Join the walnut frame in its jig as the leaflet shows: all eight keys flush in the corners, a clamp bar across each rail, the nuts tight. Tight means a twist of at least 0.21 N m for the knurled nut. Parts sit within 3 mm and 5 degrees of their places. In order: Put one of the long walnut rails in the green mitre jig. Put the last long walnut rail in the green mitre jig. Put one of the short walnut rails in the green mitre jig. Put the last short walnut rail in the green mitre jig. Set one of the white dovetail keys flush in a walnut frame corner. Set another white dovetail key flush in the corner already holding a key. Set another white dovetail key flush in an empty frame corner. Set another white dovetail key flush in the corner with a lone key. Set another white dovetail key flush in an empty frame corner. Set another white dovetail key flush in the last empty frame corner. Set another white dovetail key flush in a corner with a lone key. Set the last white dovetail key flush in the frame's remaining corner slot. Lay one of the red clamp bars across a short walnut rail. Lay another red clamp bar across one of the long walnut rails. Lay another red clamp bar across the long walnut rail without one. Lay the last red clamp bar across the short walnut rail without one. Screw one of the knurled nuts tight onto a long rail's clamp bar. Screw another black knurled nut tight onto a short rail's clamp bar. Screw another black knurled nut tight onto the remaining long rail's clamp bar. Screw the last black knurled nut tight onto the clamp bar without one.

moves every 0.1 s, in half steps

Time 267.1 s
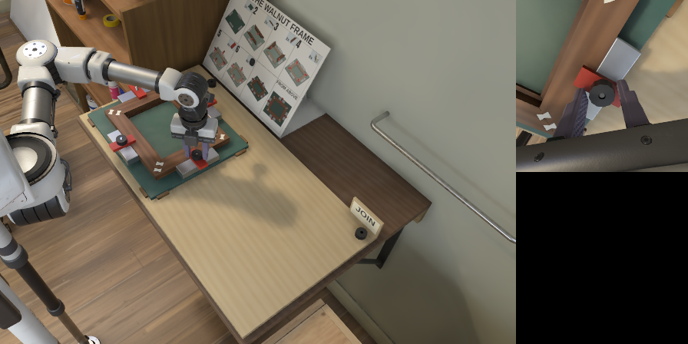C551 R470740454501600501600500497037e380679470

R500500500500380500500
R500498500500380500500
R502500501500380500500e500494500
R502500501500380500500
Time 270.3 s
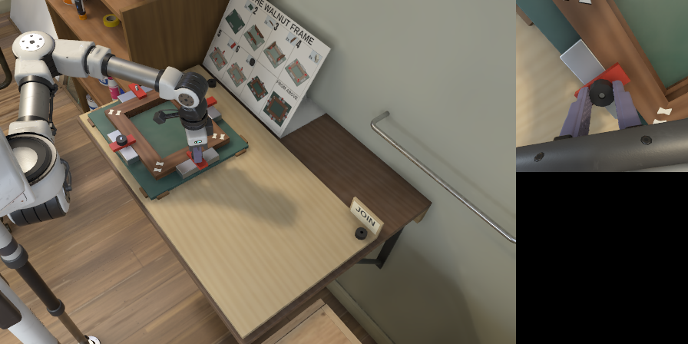C551 R470740454501600501487499599027e381673469

R500500500500622500500
R500500500500622500500
R500500500500620500500e499518502
R500500500500620500500
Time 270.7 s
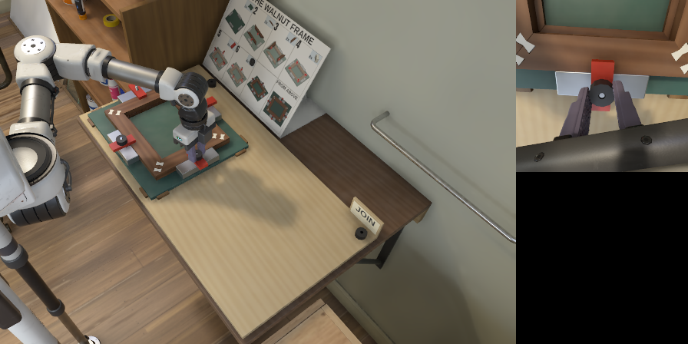C551 R470740454501600501567499574027e380676469

R500500500500622500500
R500500500500622500500
R500500500500620500500
R500500500500620500500
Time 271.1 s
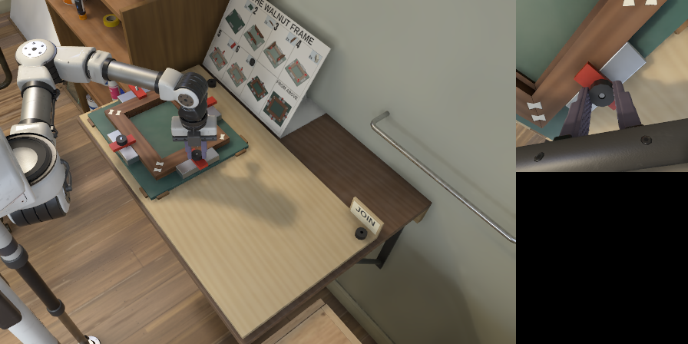C551 R470740454501600501600499496027e380679470

R500500500500620500500
R500500500500622500500
R500500500500622500500
R502500501500620500500
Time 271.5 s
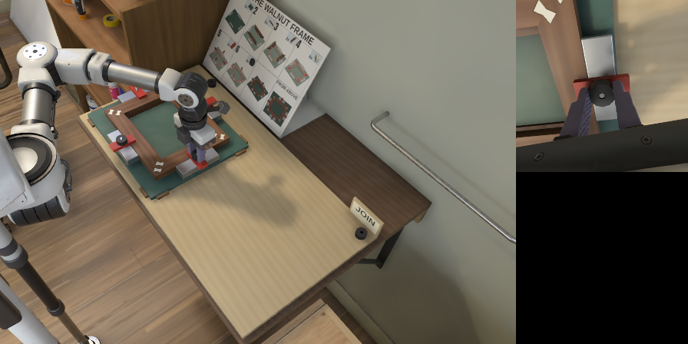C551 R470740454501600501561500421027e380681470

R502500501500620500500
R502500501500614500514e504512501
R500500500500574500510
hold
